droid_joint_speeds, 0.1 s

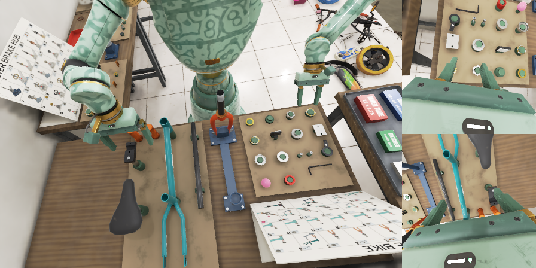R joints 53 47 -34 112 108 -135 91, 503 -292 293, 26 0 -97, 1 -100 0, 110. L joints 65 86 -117 129 -2 -46 108, 340 363 108, 62 -7 -78, -12 -99 -1, 54. Torso joints 322. Base. Camera 746 -36 787, -44 -7 -90, 10 99 -13

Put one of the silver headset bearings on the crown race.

[0.00, 0.00, 0.00, -0.01, -0.01, 0.00, -0.01, 0.00, -0.30, -0.13, -0.01, -0.53, -0.70, 0.08, 0.91, 0.51, 0.000, 0.000, 0.000, 0.00]
